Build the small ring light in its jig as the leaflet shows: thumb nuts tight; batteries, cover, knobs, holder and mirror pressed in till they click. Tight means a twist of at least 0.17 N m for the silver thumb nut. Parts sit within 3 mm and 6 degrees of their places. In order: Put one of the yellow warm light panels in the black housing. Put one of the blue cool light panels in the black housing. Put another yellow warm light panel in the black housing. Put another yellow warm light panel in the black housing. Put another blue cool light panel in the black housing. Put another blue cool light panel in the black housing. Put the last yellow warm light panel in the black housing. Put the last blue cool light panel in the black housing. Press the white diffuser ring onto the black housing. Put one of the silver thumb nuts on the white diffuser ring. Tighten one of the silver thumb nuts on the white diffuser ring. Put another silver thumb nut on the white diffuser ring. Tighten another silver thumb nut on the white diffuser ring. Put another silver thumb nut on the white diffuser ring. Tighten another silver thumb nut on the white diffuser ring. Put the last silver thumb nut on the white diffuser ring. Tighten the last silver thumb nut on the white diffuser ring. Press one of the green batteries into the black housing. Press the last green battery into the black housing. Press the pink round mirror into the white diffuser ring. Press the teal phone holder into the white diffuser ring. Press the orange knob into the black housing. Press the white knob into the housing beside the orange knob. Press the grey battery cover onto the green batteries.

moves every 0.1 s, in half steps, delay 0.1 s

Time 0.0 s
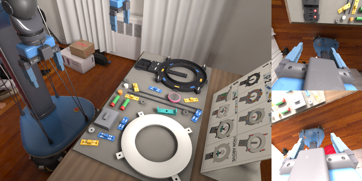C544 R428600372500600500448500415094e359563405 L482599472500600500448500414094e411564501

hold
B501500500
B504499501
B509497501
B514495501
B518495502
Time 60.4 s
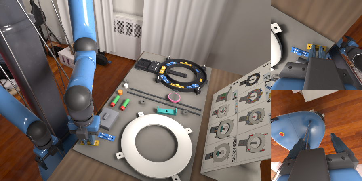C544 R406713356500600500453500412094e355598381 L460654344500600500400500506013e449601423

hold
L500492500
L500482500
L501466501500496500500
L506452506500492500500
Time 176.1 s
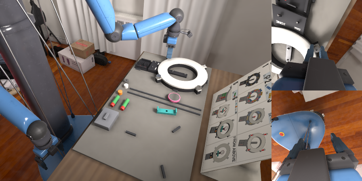C544 R406713356500600500453500412094e355598381 L551647482500600500514500599022e474603464

hold
hold
hold
hold
L501500501500548500500
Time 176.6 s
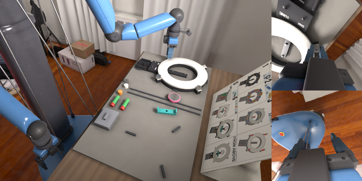C544 R406713356500600500453500412094e355598381 L551647482500600500504500600022e474603465

L501500501500594500500
L501500501500608500500
L501500501500608500500
L501498501500610500500
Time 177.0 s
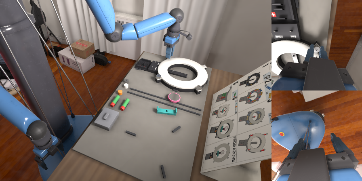C544 R406713356500600500453500412094e355598381 L551647482500600500563500577022e474603465

L501498501500610500500
L501498501500608500500
L500498500500608500500
L500500500500608500500
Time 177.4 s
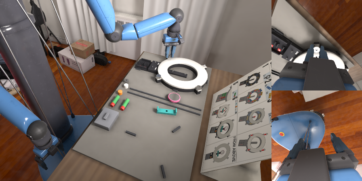C544 R406713356500600500453500412094e355598381 L551647482500600500599500516022e474603465

L500500500500608500500
L500500500500608500500
L500500500500608500500
L500500500500608500500
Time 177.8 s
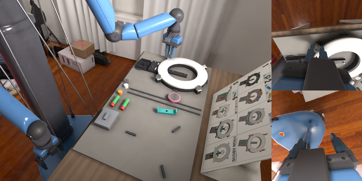C544 R406713356500600500453500412094e355598381 L551647482500600500572500430022e474603465

L500500500500608500500
L500498500500608500500
L500498500500606500500
L499498501500608500500
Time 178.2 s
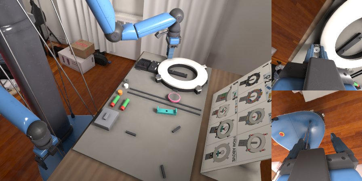C544 R406713356500600500453500412094e355598381 L551647482500600500498500400022e474603465

L499498501500608500500
L499498501500608500500
L499498501500608500500
L499498501500606500500
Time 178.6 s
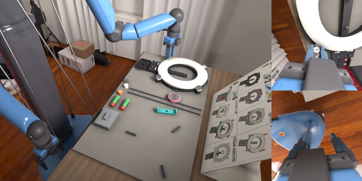C544 R406713356500600500453500412094e355598381 L551647482500600500425500434022e474603465

L500498503500608500500
L500498503500608500500
L500498503501606499500
L500498503501608499500
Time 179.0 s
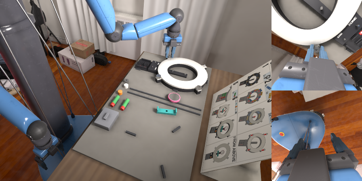C544 R406713356500600500453500412094e355598381 L551647482500600499400500500022e474603465

L500498503501608499500
L500498503501608499500
L500500503501600499515
L500500503500562500506
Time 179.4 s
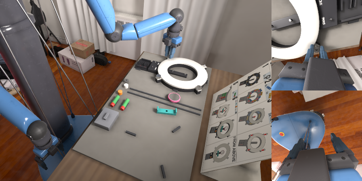C544 R406713356500600500453500412094e355598381 L551647482500600500439500579022e474603465

hold
hold
L501500501501500499500
hold
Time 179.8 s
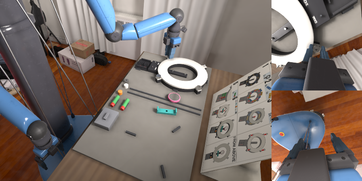C544 R406713356500600500453500412094e355598381 L551647482500600500454500589028e474603465

L500498500500492500505
L500498500500454500500
L500500500500414500500
L500500500500396500500
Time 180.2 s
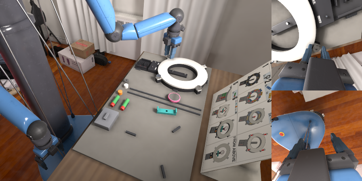C544 R406713356500600500453500412094e355598381 L551647482500600500434500575033e474603465

L500500500500392500500
L500498500500392500500
L500498500500392500500
L500498500500392500500
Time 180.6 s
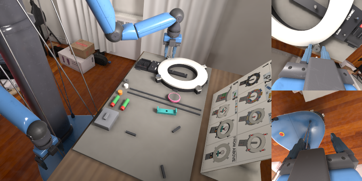C544 R406713356500600500453500412094e355598381 L551647482500600500400500504033e474603465

L499500499500392500500
L499500499500394500500
L500500500500394500500
L500498500500392500500
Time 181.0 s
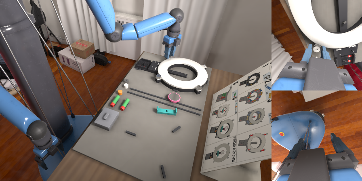C544 R406713356500600500453500412094e355598381 L551647482500600500429500429033e474603465

L500498500500392500500
L500500500500392500500
L500500500500392500500
L500500500500392500500
